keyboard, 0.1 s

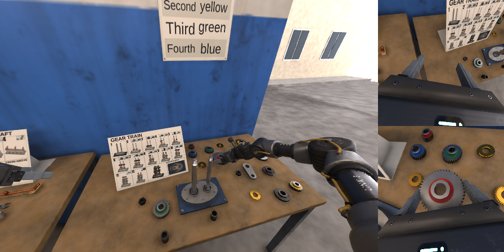R 213 600 622, -46 72 52, 75 0 66, 102. L -495 336 278, 14 77 63, 98 0 -21, 80. Base. Head -11 30. Camera 1451, 0 50 87, 100 0 0

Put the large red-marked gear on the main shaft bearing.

R> a6 r16 s2 x19
